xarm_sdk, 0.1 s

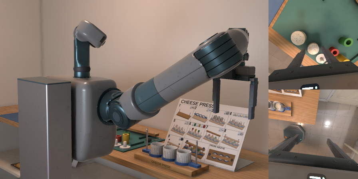R 352 -481 331, 0 0 -100, 0 -100 0, 128. L 513 446 41, 0 0 -100, 78 -63 0, 76. Base. Camera -814 -1181 592, 69 71 -14, 72 -70 1
right.set_servo_cartesian([351.9, -481.1, 330.6, -179.9, 0.1, 0.0])
right.set_gripper_position(850)
left.set_servo_cartesian([512.5, 445.7, 41.4, -179.9, -0.1, 51.3])
left.set_gripper_position(503)
base.move(0.0, 0.0, 0.0)

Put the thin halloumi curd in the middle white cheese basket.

right.set_servo_cartesian([351.8, -481.2, 330.5, -179.9, 0.1, 0.0])
left.set_servo_cartesian([512.1, 445.5, 30.5, -179.9, 0.0, 51.3])
left.set_gripper_position(330)
base.move(-0.1, -0.1, 0.0)
